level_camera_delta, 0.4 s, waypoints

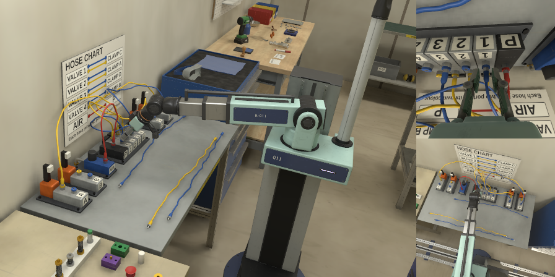R -258 929 1718, -56 81 18, -31 0 -95, 25. Base. Camera 1020, 6 46 88, 99 -12 0

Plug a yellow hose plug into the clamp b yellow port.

R577386449488527473500 B500500500
